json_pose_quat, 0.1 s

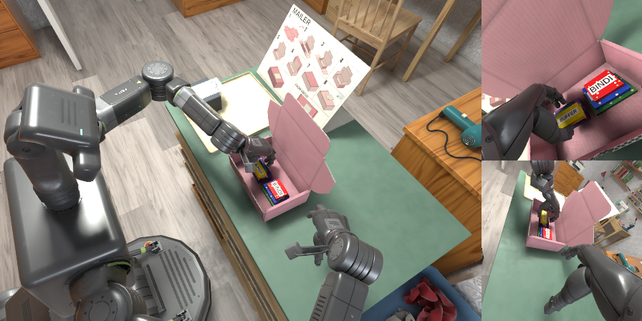R 523 -266 156, 0 0 -100, 52 86 0, 96, tips 15 -12 123, 24 106 124, 6 106 125, -10 40 67, -21 39 60. L 556 44 42, 0 0 -100, -100 5 0, 49, tips 16 -14 124, 24 -78 126, 7 -79 125, -10 -40 66, -21 -39 60. Base. Camera 241 -388 876, 27 48 -84, 87 -49 0
{"right": {"position": [0.523, -0.266, 0.156], "rotation": [0.000, -0.267, -0.964, 0.001], "gripper": 0.096, "thumb": [0.015, -0.012, 0.123], "index": [0.024, 0.106, 0.124], "middle": [0.006, 0.106, 0.125], "ring": [-0.010, 0.040, 0.067], "little": [-0.021, 0.039, 0.060]}, "left": {"position": [0.556, 0.044, 0.042], "rotation": [0.000, -0.691, 0.723, 0.001], "gripper": 0.049, "thumb": [0.016, -0.014, 0.124], "index": [0.024, -0.078, 0.126], "middle": [0.007, -0.079, 0.125], "ring": [-0.010, -0.040, 0.066], "little": [-0.021, -0.039, 0.060]}, "base": [0.000, 0.000, 0.000]}

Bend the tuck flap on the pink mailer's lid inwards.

{"right": {"position": [0.525, -0.255, 0.181], "rotation": [-0.004, -0.309, -0.951, -0.003], "gripper": 0.095, "thumb": [0.015, -0.007, 0.124], "index": [0.024, 0.097, 0.125], "middle": [0.006, 0.100, 0.125], "little": [-0.021, 0.038, 0.060]}, "left": {"position": [0.556, 0.044, 0.059], "thumb": [0.015, -0.014, 0.124], "index": [0.024, -0.078, 0.125], "ring": [-0.010, -0.041, 0.066]}}
